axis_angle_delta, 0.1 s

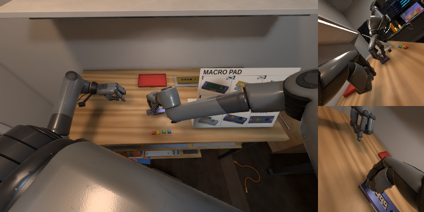R 445 191 42, 0 0 -100, 60 80 0, 6, tips 17 36 123, 25 59 125, 6 58 124, -14 42 57. L 420 359 66, 25 -47 -85, -40 75 -53, 0, tips 23 -44 81, 23 -47 124, 6 -44 75, -13 -41 67. Head 22 56. Camera 116 27 600, 52 21 -83, 37 -93 0

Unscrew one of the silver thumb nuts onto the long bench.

right position: 0.1 -0.1 0.1; rotation: 0.00 -0.01 1.00 13.3; gripper: 0.0; thumb: 0.1 0.9 -0.3; index: 0.0 -0.6 -0.2; middle: 0.0 -0.4 -0.2; ring: 0.0 0.0 0.0
left position: 0.0 0.0 -0.1; thumb: 0.0 0.0 0.0; index: 0.0 0.1 0.0; middle: 0.0 0.0 0.1; ring: 0.0 0.0 0.0
